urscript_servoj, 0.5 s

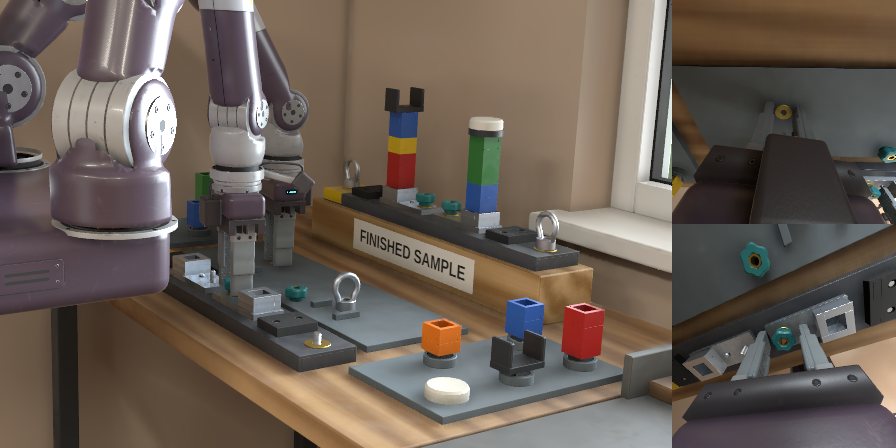R joints -36 16 33 114 -1 16 49, 304 -16 46, 0 0 -100, -22 -98 0, 42. L joints -5 34 29 86 0 31 -6, 475 157 23, 0 0 -100, -19 -98 0, 29. Torso joints 647. Base. Camera -398 -1258 448, 56 80 -22, 83 -56 4
servoj([-0.6203, 0.2839, 0.5752, 1.9970, -0.0116, 0.2822, 0.8486]) # right
rq_move(140) # right
servoj([-0.0799, 0.5995, 0.5074, 1.4969, -0.0060, 0.5399, -0.1061]) # left
rq_move(176) # left
set_torso([0.647])
set_base([0.000, 0.000, 0.0000])

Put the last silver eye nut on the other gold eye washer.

servoj([-0.0764, 0.6003, 0.5095, 1.4969, 0.0030, 0.5337, -0.1099]) # left
rq_move(162) # left
set_base([0.000, 0.000, -0.0003])
